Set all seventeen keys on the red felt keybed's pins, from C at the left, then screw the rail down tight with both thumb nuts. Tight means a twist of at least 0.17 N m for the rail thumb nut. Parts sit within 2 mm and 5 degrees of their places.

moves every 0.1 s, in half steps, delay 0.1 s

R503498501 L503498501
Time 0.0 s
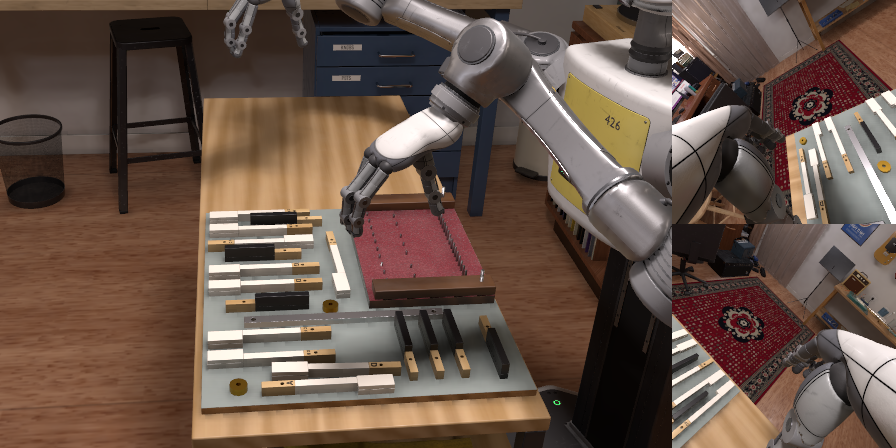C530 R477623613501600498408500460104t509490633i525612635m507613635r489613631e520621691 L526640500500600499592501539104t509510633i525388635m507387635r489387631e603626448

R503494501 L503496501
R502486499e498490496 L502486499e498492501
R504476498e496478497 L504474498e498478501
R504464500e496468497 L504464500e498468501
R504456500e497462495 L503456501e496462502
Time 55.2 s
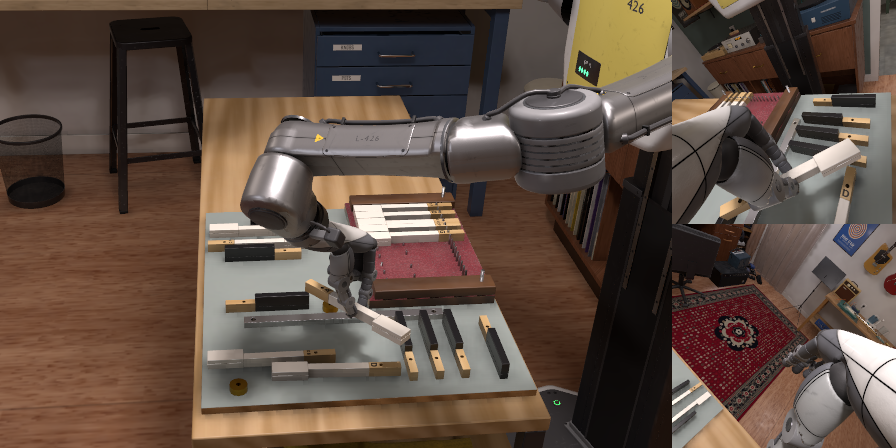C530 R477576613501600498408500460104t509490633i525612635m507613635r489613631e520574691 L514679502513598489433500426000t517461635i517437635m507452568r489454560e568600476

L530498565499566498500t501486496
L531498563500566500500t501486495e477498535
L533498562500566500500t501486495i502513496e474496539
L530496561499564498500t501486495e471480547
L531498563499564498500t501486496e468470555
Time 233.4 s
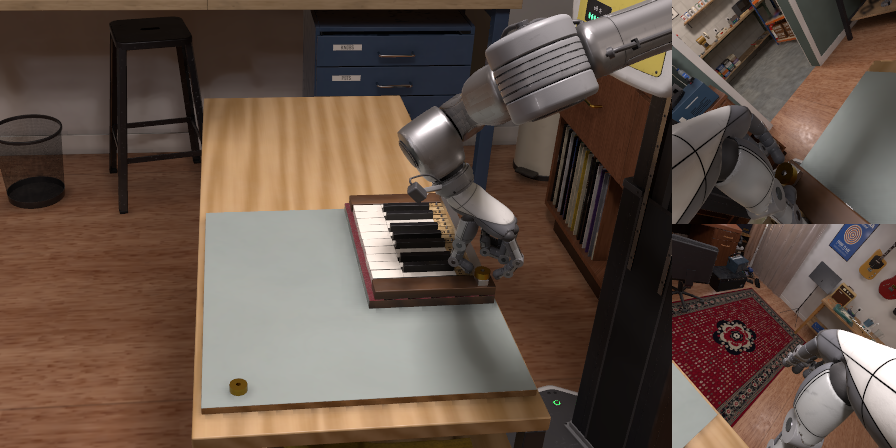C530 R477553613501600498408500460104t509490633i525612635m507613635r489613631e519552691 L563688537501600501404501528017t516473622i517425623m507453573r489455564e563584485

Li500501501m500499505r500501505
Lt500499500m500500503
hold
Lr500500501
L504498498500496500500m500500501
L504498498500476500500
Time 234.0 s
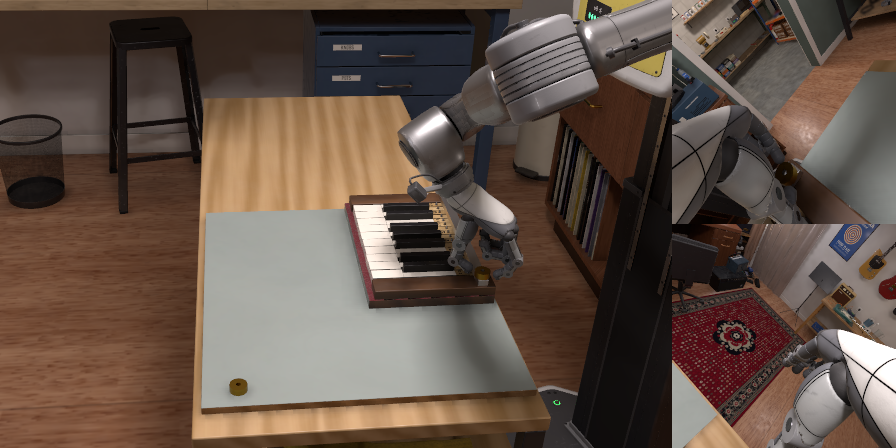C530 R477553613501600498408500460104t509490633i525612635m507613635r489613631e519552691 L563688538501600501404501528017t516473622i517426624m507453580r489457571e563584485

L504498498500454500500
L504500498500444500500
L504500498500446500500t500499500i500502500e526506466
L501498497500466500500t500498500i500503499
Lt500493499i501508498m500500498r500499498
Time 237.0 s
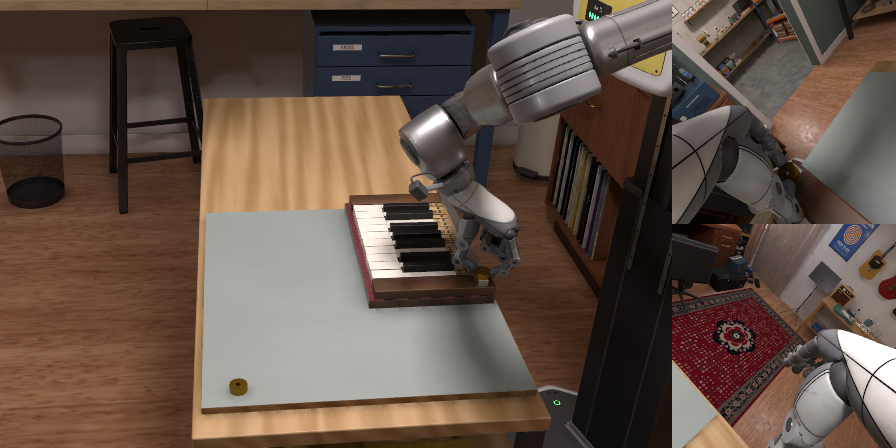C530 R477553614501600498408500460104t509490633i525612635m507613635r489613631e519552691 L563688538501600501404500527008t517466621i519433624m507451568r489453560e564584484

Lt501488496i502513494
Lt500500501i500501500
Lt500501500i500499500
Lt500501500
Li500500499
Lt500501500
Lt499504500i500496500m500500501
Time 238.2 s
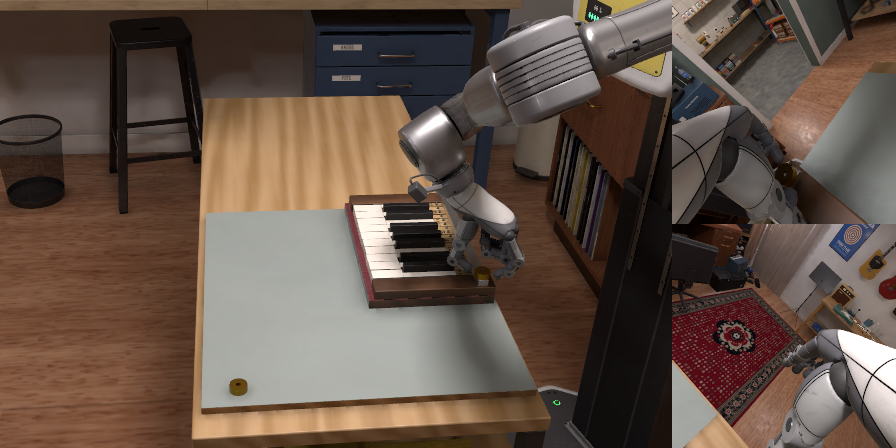C530 R477553613501600498408500460104t509490633i525612635m507613635r489613631e519552691 L563688537501600500404501528019t516475622i517425623m507454576r489456568e564584484

Li500501500r500500502
Lt500499500m500500502r500500501
Lr500500501
L502498499500488500500
L504498498500464500500e513502481
L504498498500448500500
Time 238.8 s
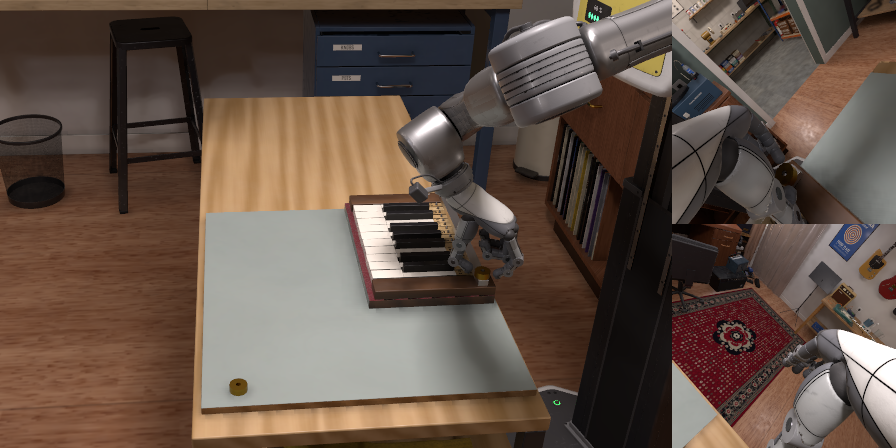C530 R477553614501600498408500460104t509490633i525612635m507613635r489613631e519552691 L563688537501600500402501521017t516473622i518426624m507453580r489456571e564584483

L504498498500444500500
L504498498502456499500
L502498499502478499500
hold
hold
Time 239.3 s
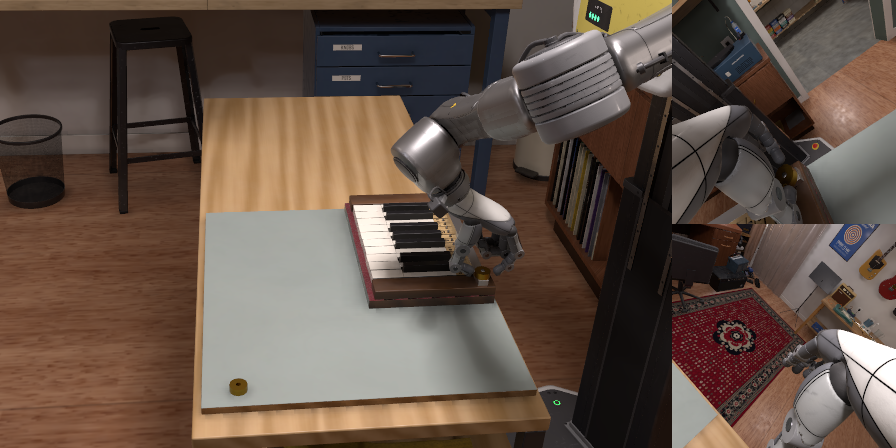C530 R477553613501600498408500460104t509490633i525612635m507613635r489613631e520552691 L563688536501600501401501485017t516473622i518426624m507453580r489456571e570585476

Li500501500
L504500498t500496499i500505498m500500499r500500499
Lt500499500i500501500m499500500r499500500
Lt500497500i500503499r499500500
Lt501491498i502509497m500500498r500500498
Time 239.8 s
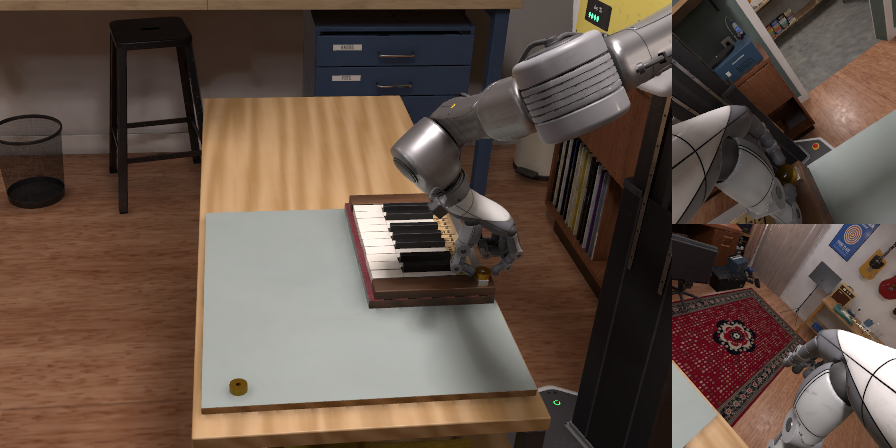C530 R477553613501600498408500460104t509490633i525612635m507613635r489613631e520552691 L563688536501600501401501485014t516471622i518428623m507453580r489456571e570585476

Lt500498501i500502501m500500501r501500500
Lt500502501i500503502m500500501
Lt500492498i500506498m500499500
Lt502480493i503518491m500500497r500500497
Lt503470487i506526483m500500496
Lt503471487m500500497
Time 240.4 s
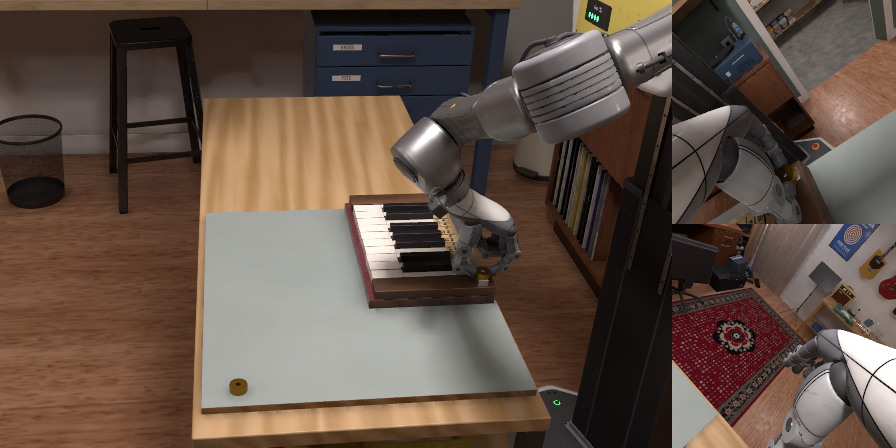C530 R477553613501600498408500460104t509490633i525612635m507613635r489613631e520552691 L563688537501600501401501485008t517467622i518433623m507453579r490456570e570585476

Lt503470487i506527484m500500497r500500497
Lt503470487m500500497r500500497
Lt503470487m500500497r500500497
L504498498501508502500t503470487m500500497r500499497
L504498498501524502500t503470487i506526484m500500497r500499497e483496521
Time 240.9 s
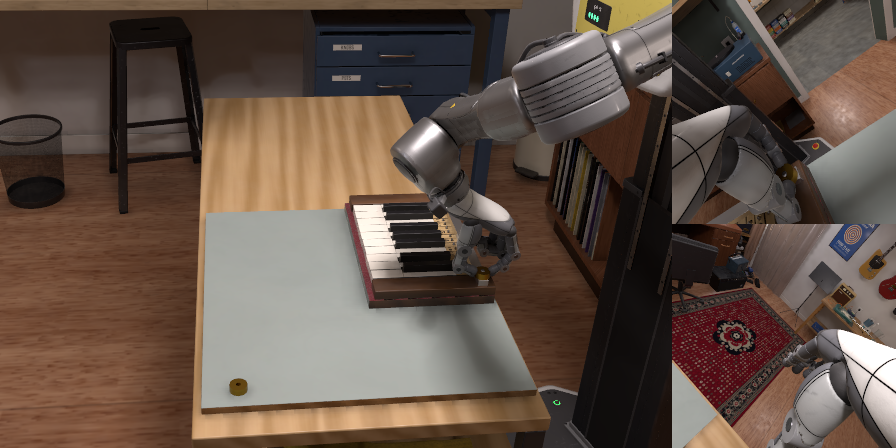C530 R477553613501600498408500460104t509490633i525612635m507613635r489613631e520552691 L563688537501600501401501485007t517467622i518434623m507453573r490456565e570585476

L504498498500536500500t503472488i506525485m500500497r500499497
L504498500500540500500t503472488m500500497
L504498500500540500500t502473488i505524486m500499498r499499498
L504498500500540500500t502474489m500499498
L504500500500532500500t502474489i505524486m500498499r500498499
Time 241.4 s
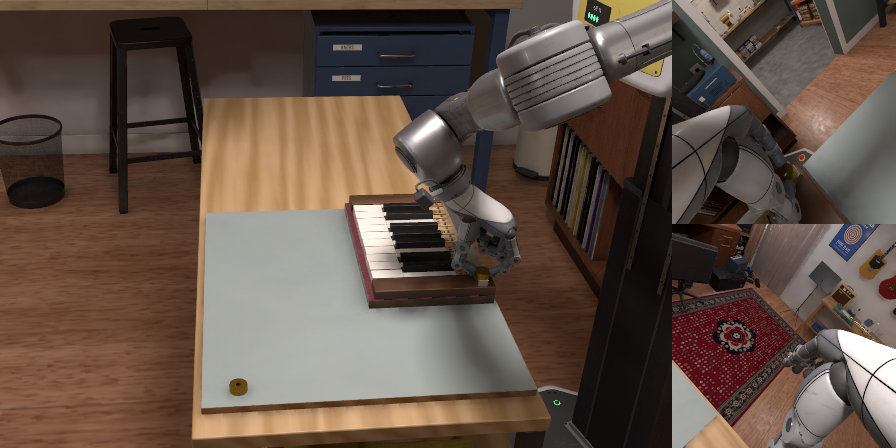C530 R477553614501600498408500460104t509490633i525612635m507613635r489613631e519552691 L563688537501600501401501514007t517466622i518433623m507453569r489455561e566584481

L504500498t502474490m500499499
Lt502474490i505524486r500499500
Lt502475490
Lt502475490
Lt501487496i503513494
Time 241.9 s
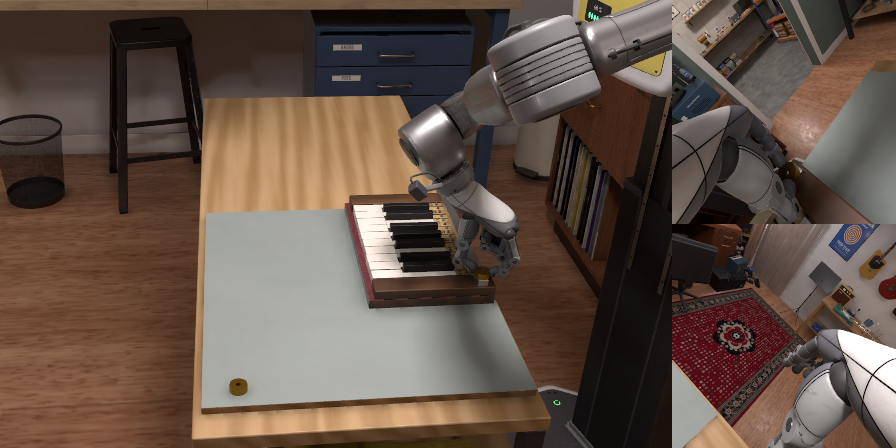C530 R477553614501600498408500460104t509490633i525612635m507613635r489613631e519552691 L563688538501600501404501527008t517466622i518433623m507451568r489453560e564584484

Lt500499500i500501500
Lt500501500i500499500
hold
L502500495t500501500
Li500500499
Lt499504500i499496500m500500501
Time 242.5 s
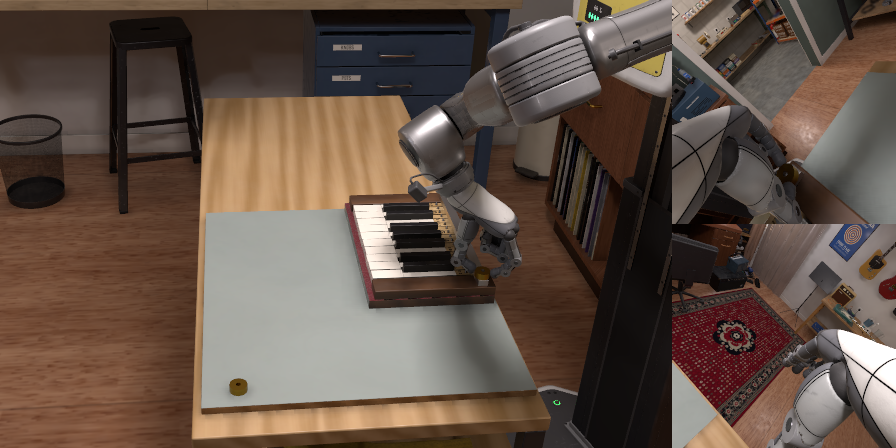C530 R477553613501600498408500460104t509490633i525612635m507613635r489613631e519552691 L563688537501600501404501528012t516469622i518431624m507451568r489453560e564584484

Lt499505500i499494500m500501506r500502505
Lt499505500r500501505
Lt500501500i500498500m500500506r500501506
Lm500500506r500501506
Lm500501506
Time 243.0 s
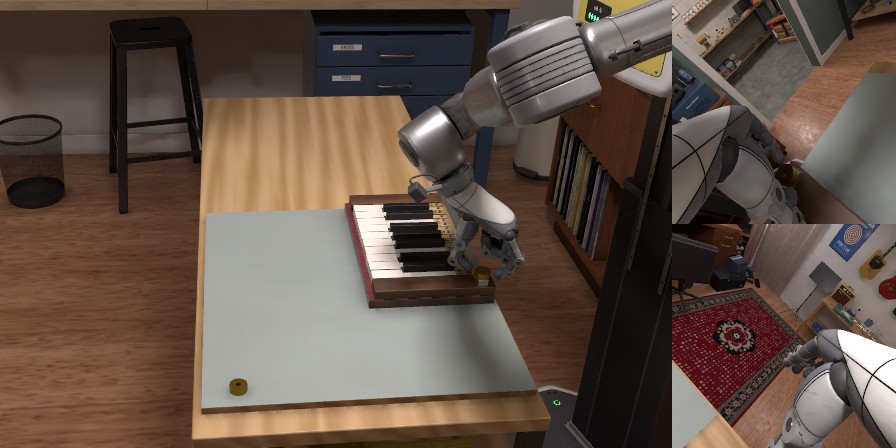C530 R477553613501600498408500460104t509490633i525612635m507613635r489613631e519552691 L563688537501600501404501528019t516474622i517425624m507452574r489455566e564584484

Lr500502504
hold
Lm500500501
L504498498500480500500
L504498498500444500500e522502468
L504500498500420500500
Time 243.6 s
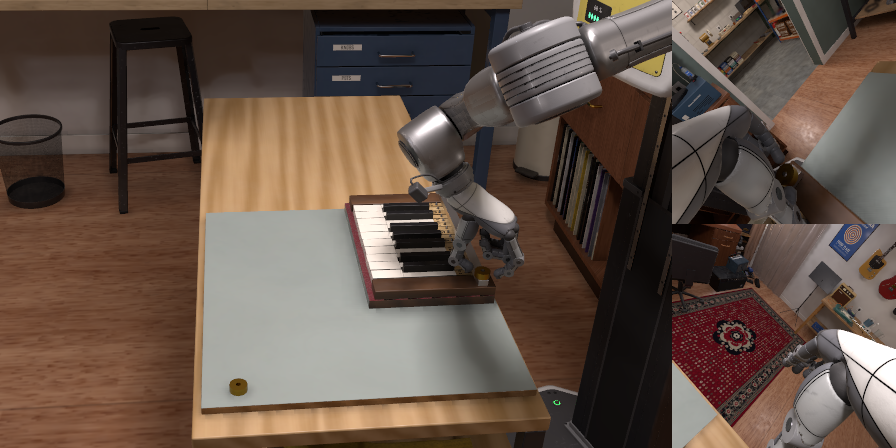C530 R477553614501600498408500460104t509490633i525612635m507613635r489613631e519552691 L563688537501600501402501522018t516473622i518425624m507453580r489457571e565584483

L504500498500412500500
L502500499500430500500
L502502499503466501500t500495499i500505498m500500499
L500504500t500499500i500502500m500500501
Lt500497500i500503499m500499500e497502504
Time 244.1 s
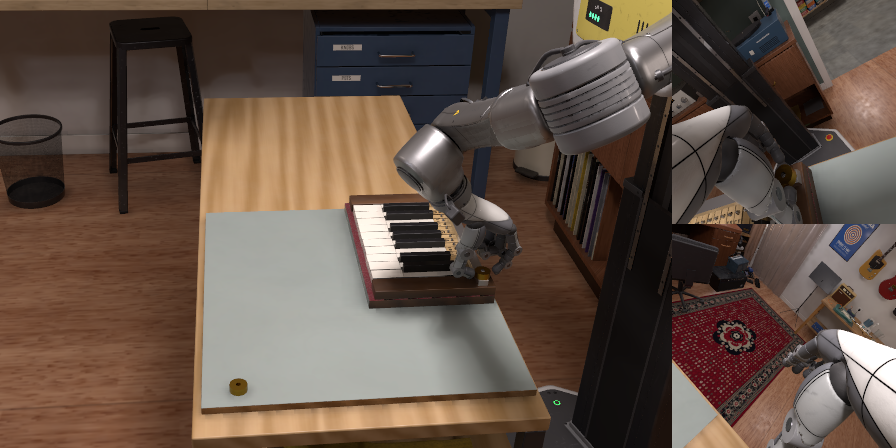C530 R477553613501600498408500460104t509490633i525612635m507613635r489613631e520551691 L563688536501600501408501462016t516472622i518426623m507453580r489457571e574586471

L503500501500500500500t500492499i501508498m500500498r500499498
Lt500500501i500500501m500499500r500500501
L504498498t500501500i500501501m500500501r500500501
Lt500495499i500504499m500500501r500500501
Lt502482494i503517492m500500498r500499497
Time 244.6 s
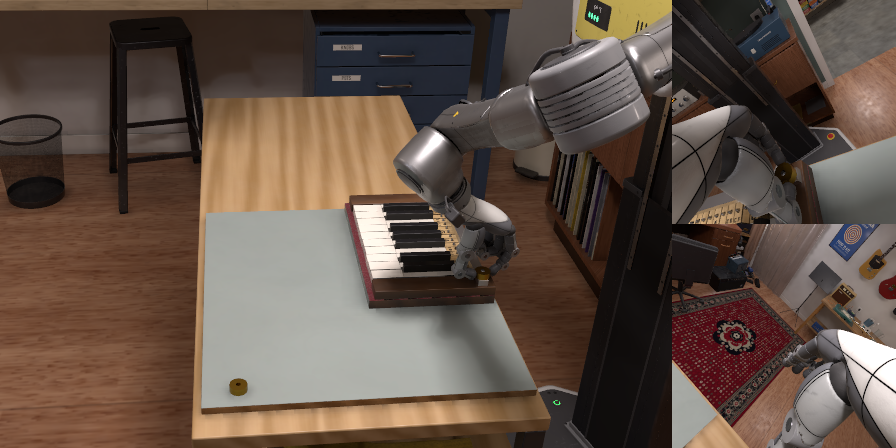C530 R477553613501600498408500460104t509490633i525612635m507613635r489613631e520552691 L563689536501600501408501461013t516470622i518429624m507453579r489457571e574585471

Lt503471489i505525486m500500496r500500497
Lt503470487i505526485r500500497
Lt503469487i505526485m500500497r500500497
Lt503470487m500500497r500500497
Lt503470487m500500497r500500497
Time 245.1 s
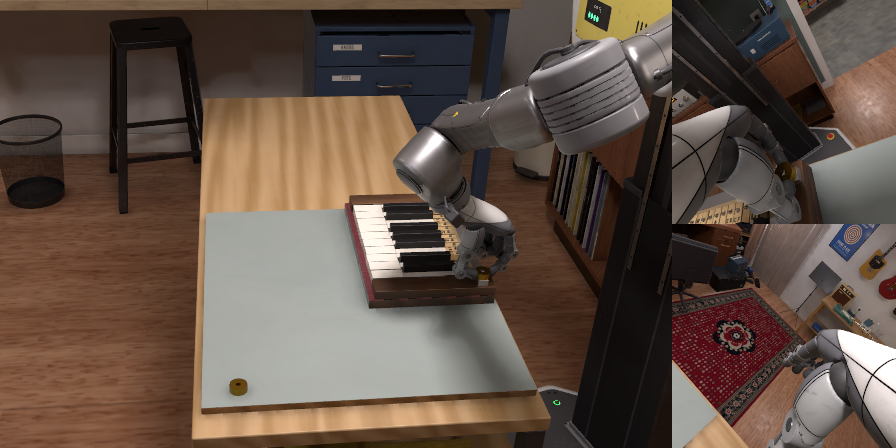C530 R477553614501600498408500460104t509490633i525612635m507613635r489613631e520552691 L563689536501600501408501462007t517466621i520433622m507453576r489456568e574586471

L504498498500506500500t503470487m500500497r500499497
L504498500500520500500t503470487m500500497r500499497
L506498499500532500500t503470487m500500497r500499497
L506498499500534500500t503471487m500500497r500499497
L504498500500534500500t503471487m500499497e476494529
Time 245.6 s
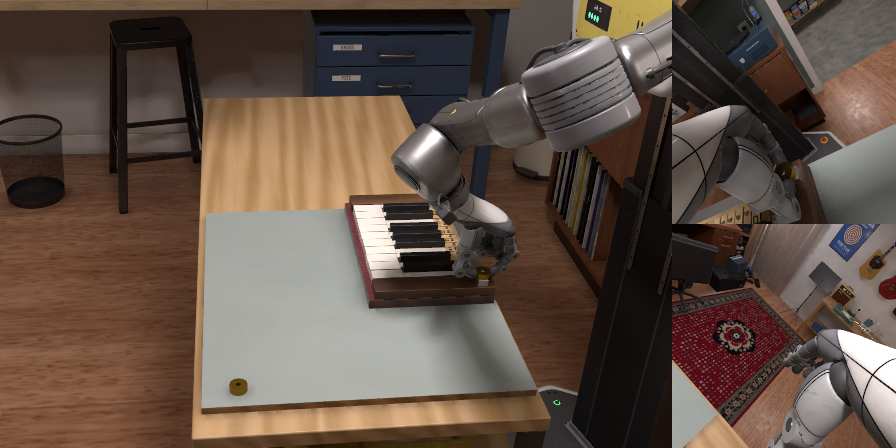C530 R477553613501600498408500460104t509490633i525612635m507613635r489613631e520552691 L563689536501600501403501474007t517466622i519433622m507453571r489455563e572586474

L506498499498536501500t503471487r500499499
L506498499498536501500t503471487r500499499
L504498500500536500500t503471487
L506498499500528500500t503471487i506527484
L506498499501516502500t503471487
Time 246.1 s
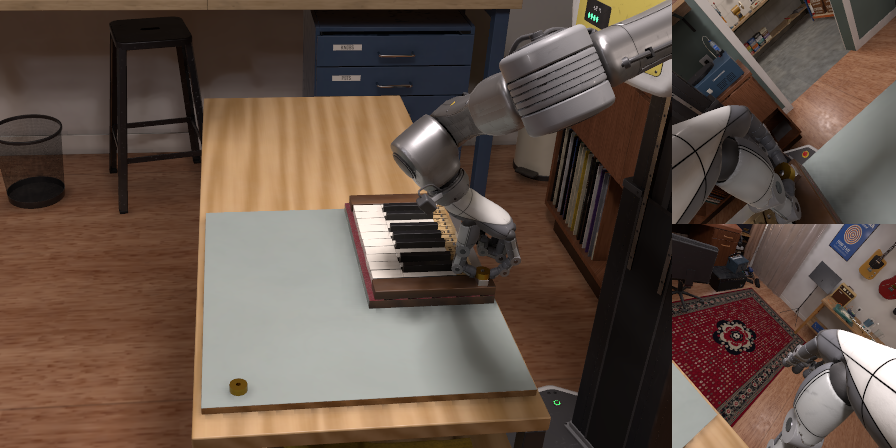C530 R477553613501600498408500460104t509490633i525612635m507613635r489613631e520552691 L562689537501600501400501506007t517465621i518433623m507452568r489454560e566585480

Lt503471487
Lt503471487
Lt503471487
Lt501485495i503515493
Lt500499500i500501500
Lt500501500i500499500
L504498500
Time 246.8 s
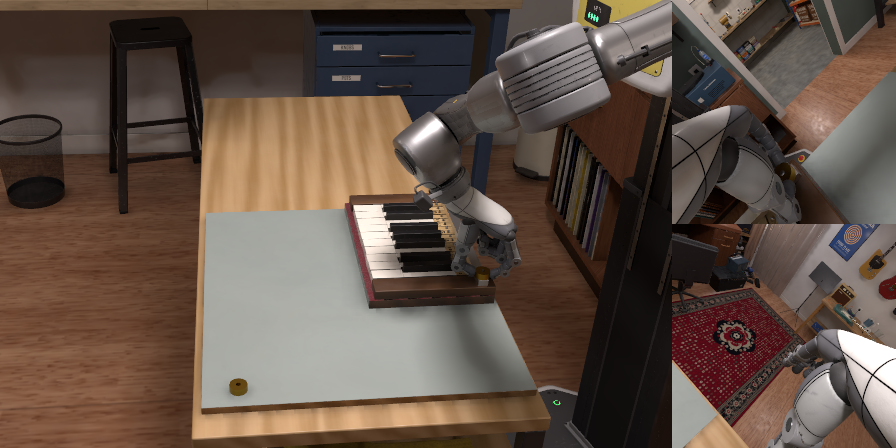C530 R477553613501600498408500460104t509490633i525612635m507613635r489613631e520552691 L563689537501600501401501512009t517467622i518432623m507452568r489454560e566585481

Lt500500499
Li500499500
Lt500503500i500496500
Li499496500
Lt500503500
Lt500501500m500500501r500500501
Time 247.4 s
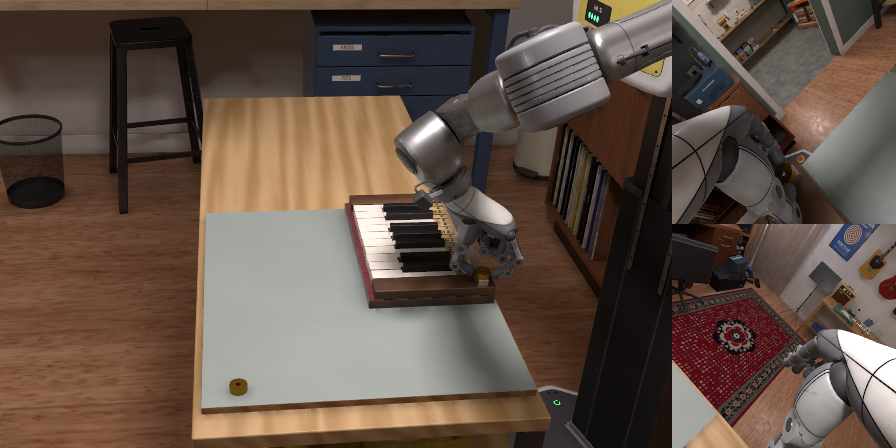C530 R477553613501600498408500460104t509490633i525612635m507613635r489613631e520552691 L563689537501600501401501513015t516471622i518428623m507452568r489454560e566585481

Lm500501506r500502505
Lt500501500r501503507
Li500499500m500500507r501503507
Lm500500506r500501506
Lm500500506
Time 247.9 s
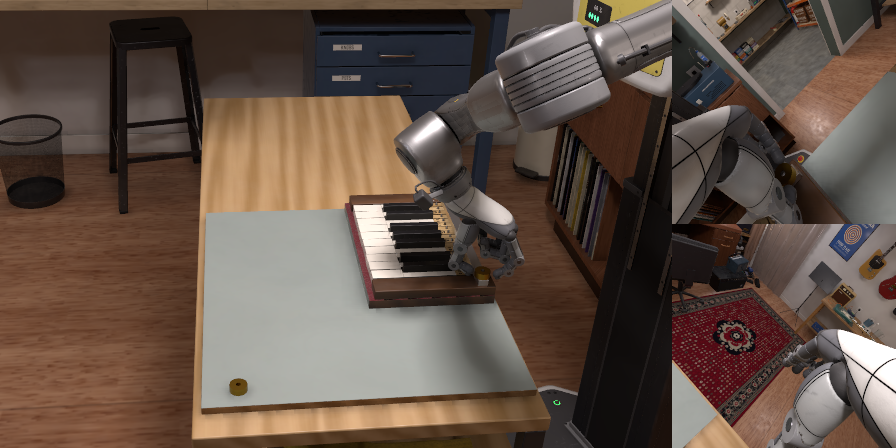C530 R477553613501600498408500460104t509490633i525612635m507613635r489613631e520552691 L563689537501600501401501513017t516472622i517426623m507453574r490457567e566585481

L504492498t500501500i500499500r500500503
L504482498
L504482498r500500501
hold
hold
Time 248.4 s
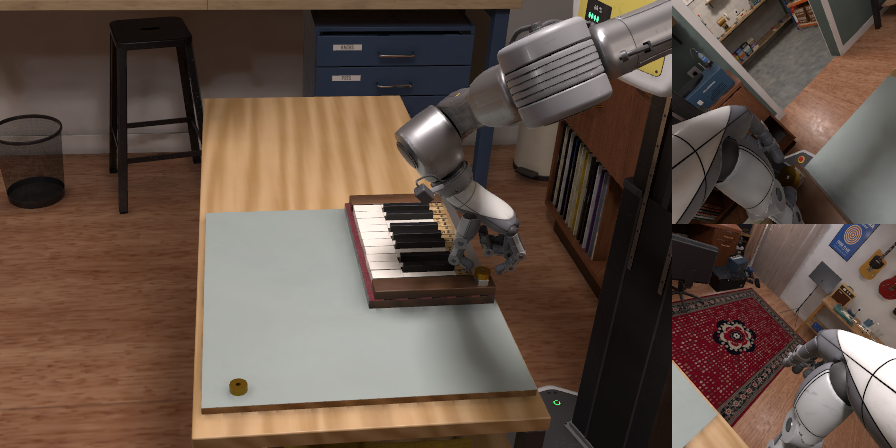C530 R477553613501600498408500460104t509490633i525612635m507613635r489613631e520552691 L563686537501600501401501513018t516473622i517425623m507453580r489457571e566583480

hold
L502498499
Re497504495 Le495500504
R504496498
Re494512487 L502496499e499506498
Re492516484 Le500510496
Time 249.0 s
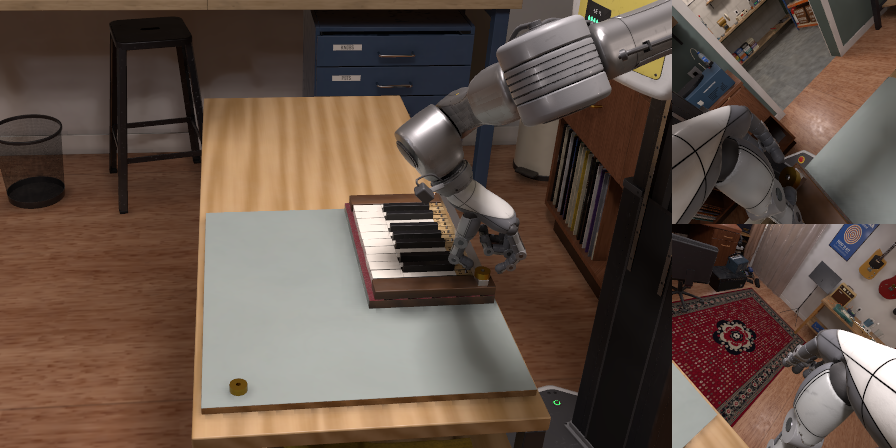C530 R477553613501600498408500460104t509490633i525612635m507613635r489613631e520552691 L563686537501600501401501513018t516474622i517425623m507453580r489457571e566582480

Re494520483 Le500512496
Re494518483 Le500512496
Re493518481 Le500512496
Re495518480 Le501512497
Re495520480 Le501514497
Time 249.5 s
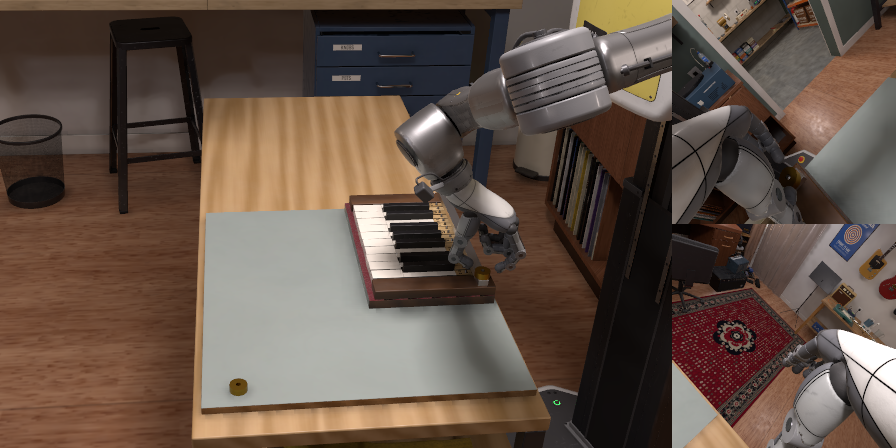C530 R477553613501600498408500460104t509490633i525612635m507613635r489613631e519556687 L563686537501600501401501513018t516474622i517425623m507453580r489457571e566585479

Re495520480 Le503514496
Re495518480 Le501514497
Re498518481 L504500500e501514497
Re499514483 Le502514499
R506498499e498512486 L504500498e502512499
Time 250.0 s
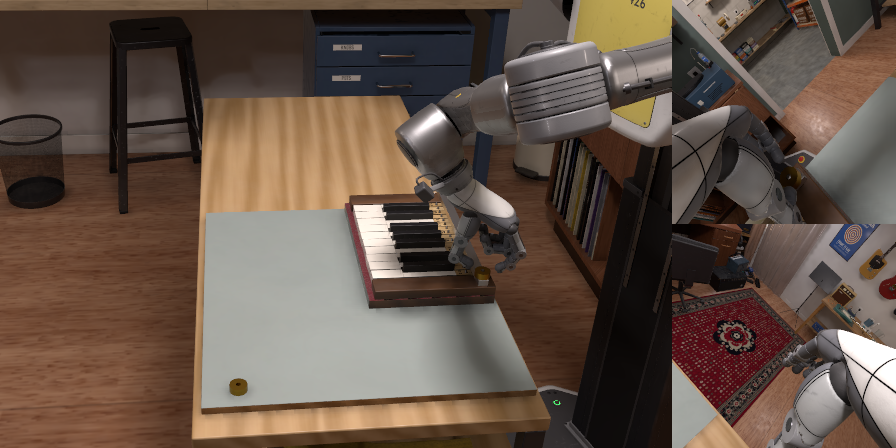C530 R477553613501600498408500460104t509490633i525612635m507613635r489613631e518561683 L563686537501600501401500513018t516474622i517425623m507453580r489457571e567588477

Re498510490 Le500508500
R504500498 L502502499
hold
hold
hold
hold
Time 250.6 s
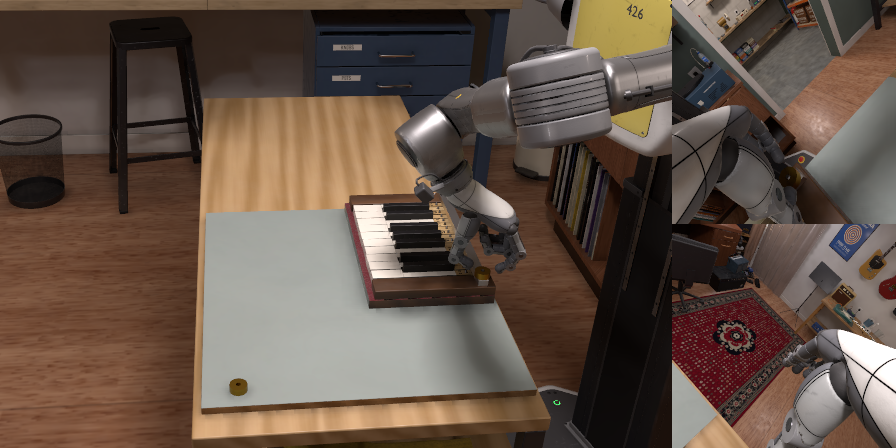C530 R477553613501600498408500460104t509490633i525612635m507613635r489613631e518563681 L563686537501600501401501513018t516474622i517425623m507453580r489457571e567589477

L504470498
L504442498
L504424500
L504418500
L504434498499500498500e509454500
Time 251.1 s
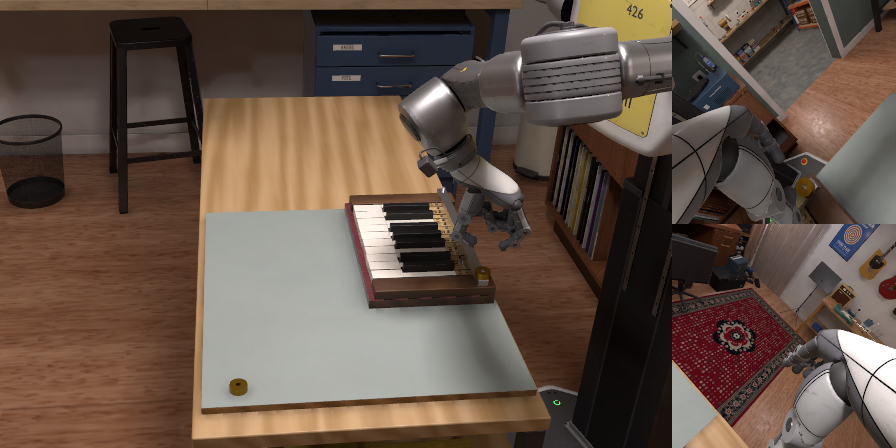C530 R477553613501600498408500460104t509490633i525612635m507613635r489613631e518563681 L563673537500600501401500513019t516474622i517425623m507453580r489457571e569582475

L502458499
L500480500
hold
hold
hold
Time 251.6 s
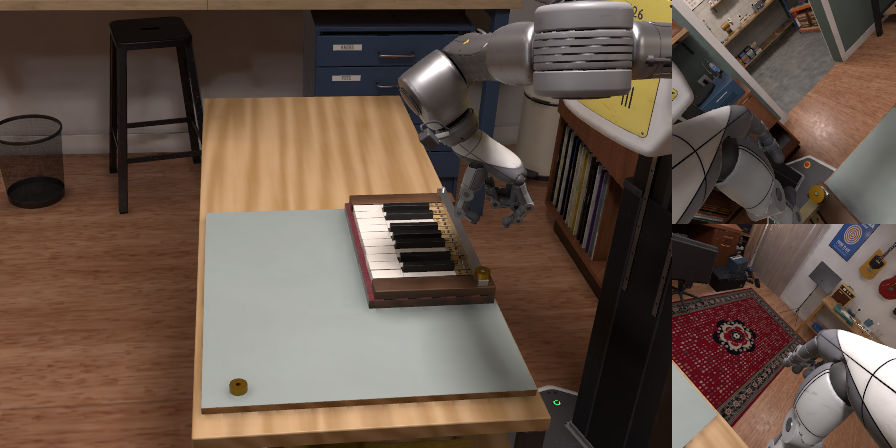C530 R477553613501600498408500460104t509490633i525612635m507613635r489613631e518563681 L563665537501600501401501513019t516474622i517425623m507453580r489457571e571574475

L504498498
L496498502499496503500
L476500509498486510500e501516493
L446502516499472518500e500532491
L417500521501456526500e501544488
L390494520501438530500e505558482
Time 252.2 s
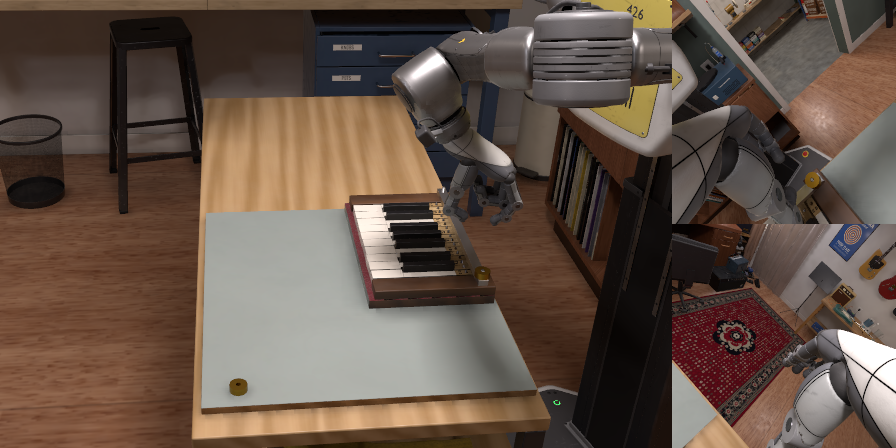C530 R477553614501600498408500460104t509490633i525612635m507613635r489613631e518563681 L556665539494600500400494502019t516474622i517425623m507453580r489457571e571577474

L370486514502420532500e510572478
L356480499506404532500e515580475
L349474475511392528500e521582475
L350472444515382522500e528586474
L358474414520374515500e531590477
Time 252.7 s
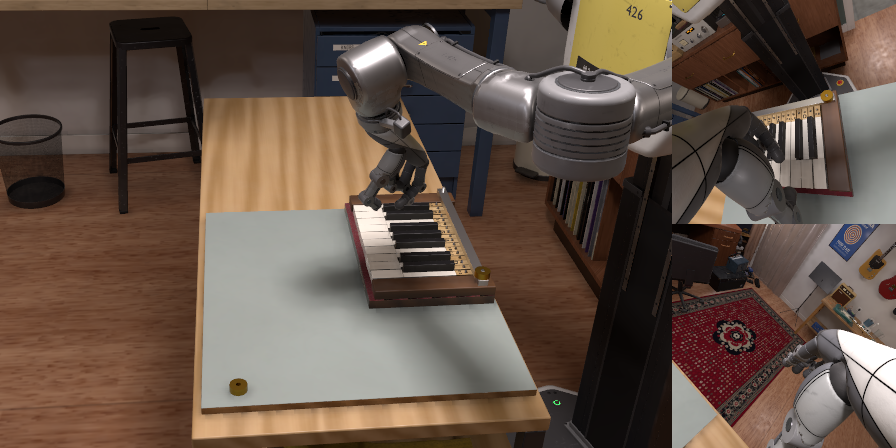C530 R477553614501600498408500460104t509490633i525612635m507613635r489613631e518563681 L520661538474596488433473431019t516474622i517425623m507453580r489457571e574596469

L377484387524372509500e538592478
L399496364528374503500e543586478
L423506353528384498500e543576482
L446516355527396496500e541570488
L467522368524412495500e536560492
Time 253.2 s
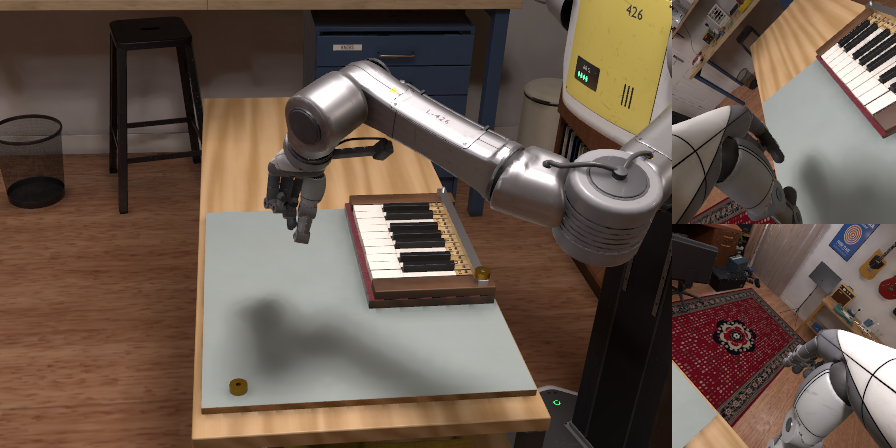C530 R477553613501600498408500460104t509490633i525612635m507613635r489613631e518563681 L491659508490599486539491408019t516474622i517425623m507453580r489457571e583617464

L483522389519430498500e530546493
R504498500 L494518421513450499500e522532496
L501510455506472499500e511518499
hold
hold
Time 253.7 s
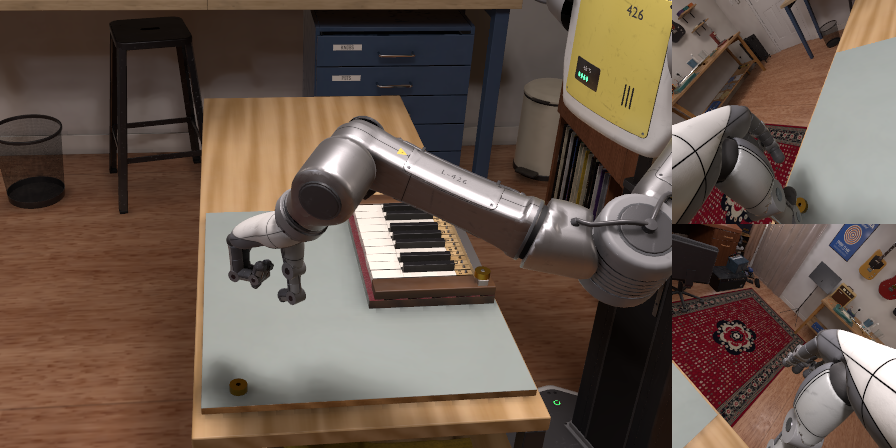C530 R477553613501600498408500460104t509490633i525612635m507613635r489613631e518563681 L487664484500600500583500444019t516474622i517425623m507453580r489457571e590628461

L501498502
hold
L501500497
L495510494
L483526488
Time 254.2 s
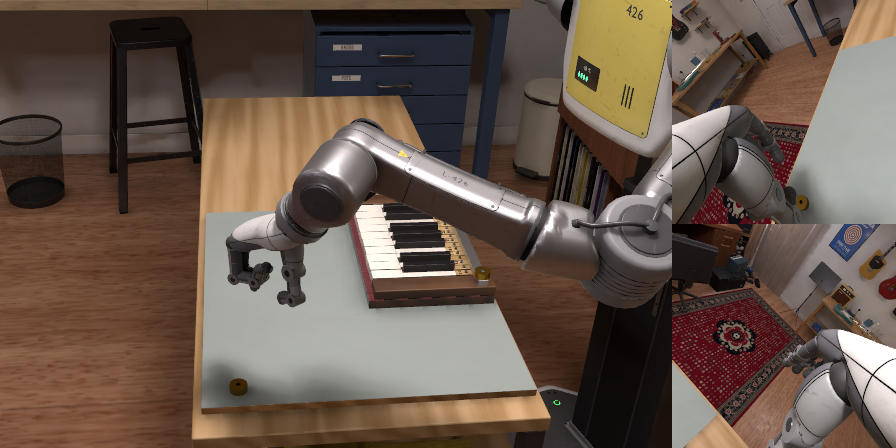C530 R477553613501600498408500460104t509490633i525612635m507613635r489613631e518563681 L487664483499600500583500444019t516474622i517425623m507453580r489457571e591628461

L468548478
L458564471
L464570475
L476566482
L491548491
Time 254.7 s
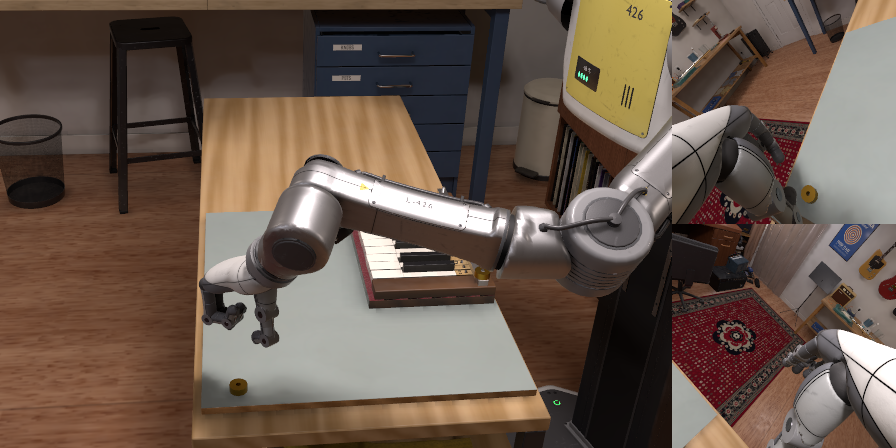C530 R477553613501600498408500460104t509490633i525612635m507613635r489613631e518563681 L478678478500600500583500444019t516474622i517425623m507453580r489457571e582630469

L501530497
L504514500
hold
L503498501
hold
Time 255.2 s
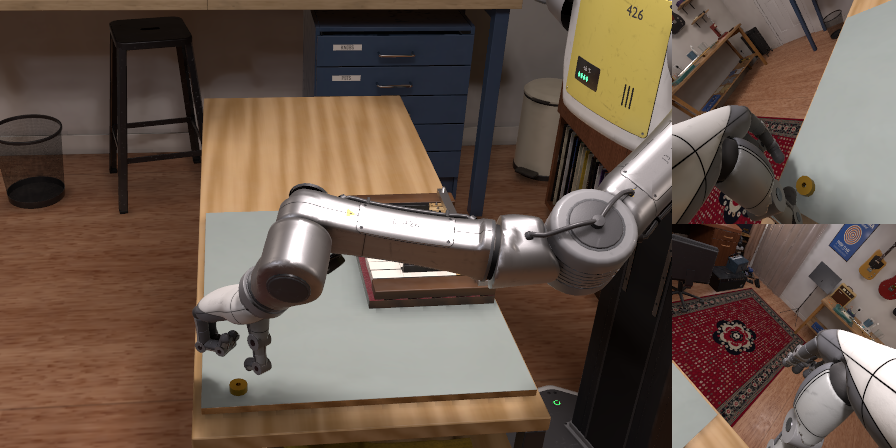C530 R477553613501600498408500460104t509490633i525612635m507613635r489613631e518563682 L476686476499600500583500444019t516474622i517425623m507453580r489457571e581632472

hold
hold
L504496500
hold
hold
L504502500
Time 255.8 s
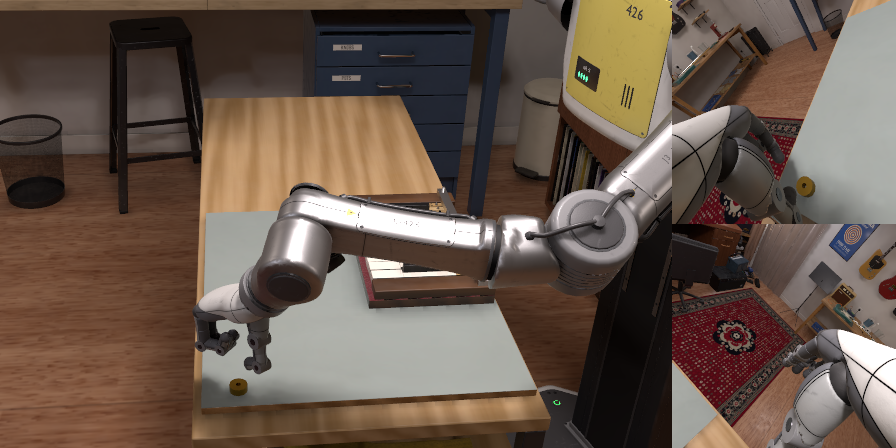C530 R477553613501600498408500460104t509490633i525612635m507613635r489613631e518563681 L476686477499600500583500444019t516474622i517425623m507453580r489457571e581632472

L505516502501498502500
L505532502
L505542502500498500500
L504542500
L504534500
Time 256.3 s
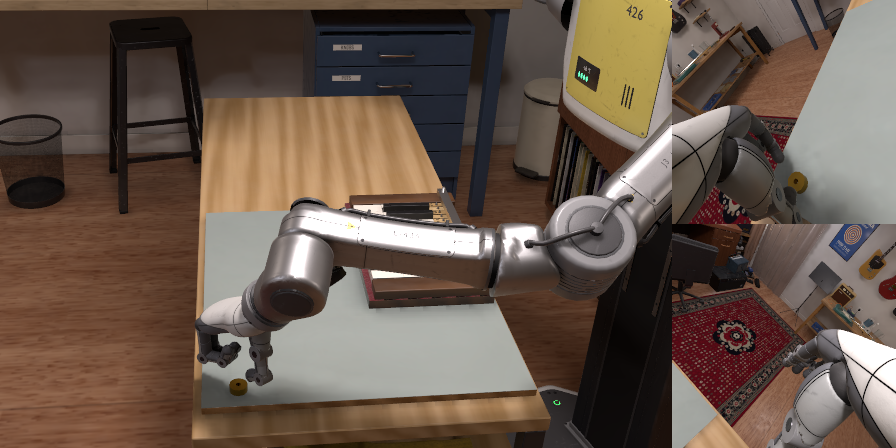C530 R477553613501600498408500460104t509490633i525612635m507613635r489613631e518563681 L477692477499600500583501445019t516474622i517425623m507453580r489457571e581635474

L504522503t500499500i500501500
L504510500t500496501i500504501
hold
Lt501496500i501505500
Lt501495500i501506500
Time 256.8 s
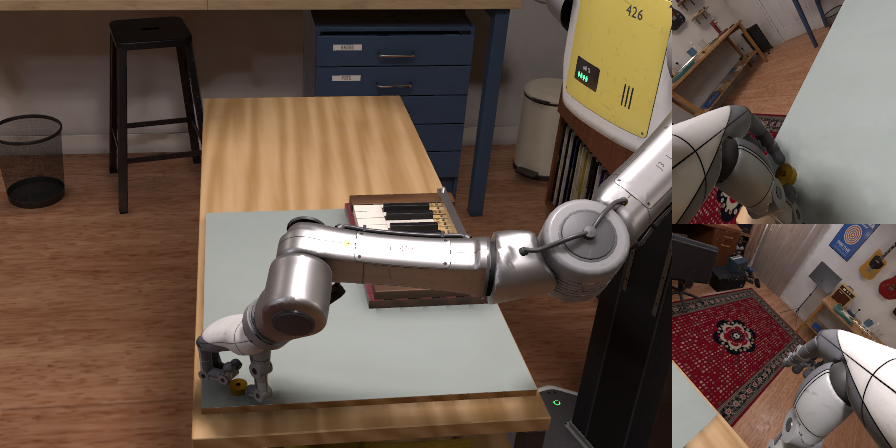C530 R477553613501600498408500460104t509490633i525612635m507613635r489613631e518563681 L477698477499600500584501445014t516471622i517428624m507453580r489457571e581637476

Lt501495500i501506500
Lt500499500i500501499
Lt500497499i500504498m500500499r500500499
Lt500494498i501506497m500500496r500500497
L503496501t500494498
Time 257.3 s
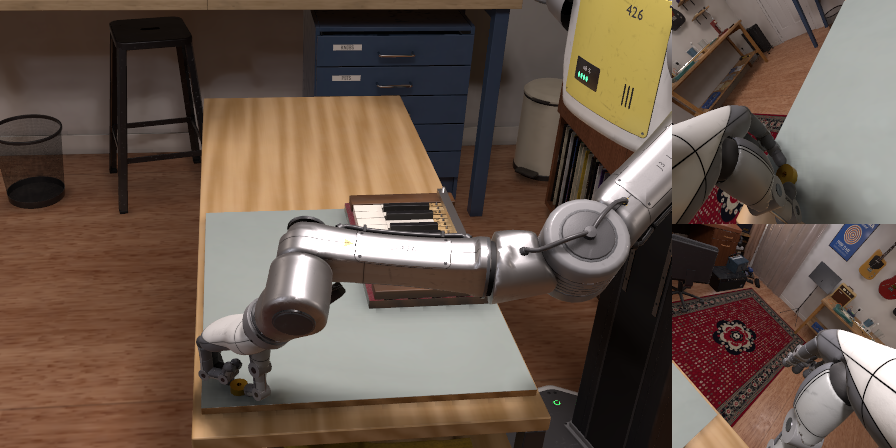C530 R477553613501600498408500460104t509490633i525612635m507613635r489613631e518563681 L477698477499600500584501445011t516469623i518431624m507453580r489457571e581637476

Lt500493498i501506497m500500497r500500497
Lt501494498i501506498m500500497r500500497
Lm500500497r500500497
L504492500m500500497r500500497
L504482500t500494498m500500497r500499497
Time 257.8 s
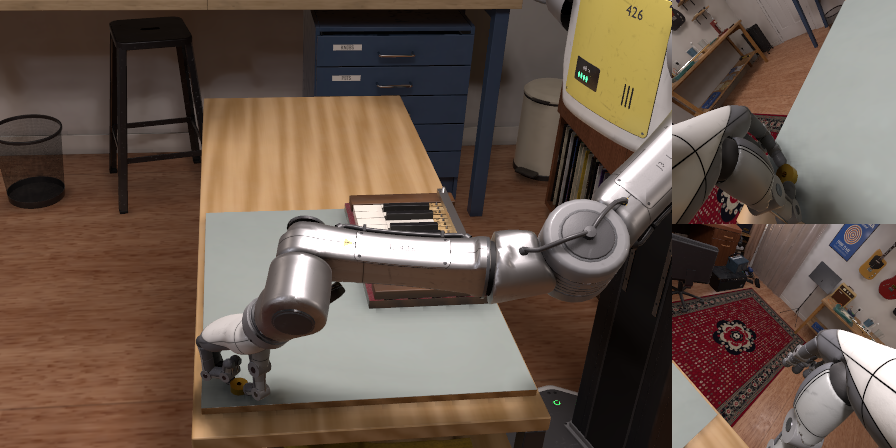C530 R477553613501600498408500460104t509490633i525612635m507613635r489613631e518563681 L477698477499600500584501445009t517468622i518432623m507453574r489457566e581637476

L503462501
L504442503t500494499m500500497r500499497
L514422516
L526414532t500494499m500499497r500499498e522480468
L544440561502498499500
